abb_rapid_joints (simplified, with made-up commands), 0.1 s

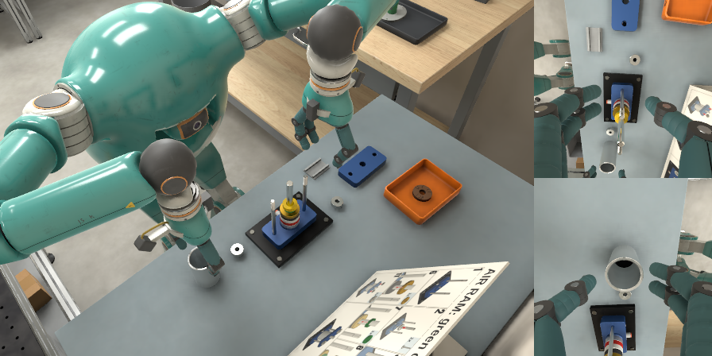R joints 128 76 -72 115 111 -97 -111, 452 -180 94, 0 0 -100, -100 0 0, 60, tips 0 -39 145, 12 38 147, -12 38 147. L joints 146 59 -81 94 -61 100 70, 480 88 176, 0 0 -100, 100 0 0, 49, tips 0 34 146, 12 -32 147, -12 -32 147. Torso joints 331. Base. Camera 807 -303 749, -48 38 -79, 66 75 -4
T_ROB_R: MoveAbsJ [128.4,76.2,-71.8,114.8,110.9,-97.0,-110.5], v10, fine, tool0;
T_ROB_R: g_MoveTo 59.9;
T_ROB_R: Set_thumb [0.0,-39.4,145.4];
T_ROB_R: Set_index [11.5,37.5,146.9];
T_ROB_R: Set_middle [-11.5,37.7,146.8];
T_ROB_L: MoveAbsJ [145.6,58.9,-80.7,94.4,-61.3,100.1,69.8], v10, fine, tool0;
T_ROB_L: g_MoveTo 49.4;
T_ROB_L: Set_thumb [0.0,34.2,145.8];
T_ROB_L: Set_index [11.5,-32.3,146.5];
T_ROB_L: Set_middle [-11.5,-32.5,146.8];
Set_torso [330.9];
Set_base [0.0,0.0,0.0];

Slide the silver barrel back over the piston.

T_ROB_R: MoveAbsJ [126.6,76.7,-72.2,116.4,109.3,-95.3,-110.2], v150, fine, tool0;
T_ROB_R: g_MoveTo 60.0;
T_ROB_R: Set_thumb [0.0,-39.0,145.3];
T_ROB_R: Set_index [11.5,37.9,146.9];
T_ROB_R: Set_middle [-11.5,38.0,146.9];
T_ROB_L: MoveAbsJ [144.5,67.0,-82.5,99.9,-61.9,99.0,66.2], v400, fine, tool0;
T_ROB_L: g_MoveTo 67.6;
T_ROB_L: Set_thumb [0.0,43.1,145.6];
T_ROB_L: Set_index [11.5,-41.7,146.3];
T_ROB_L: Set_middle [-11.5,-41.9,146.4];
Set_torso [328.8];
Set_base [-0.1,-0.1,0.0];
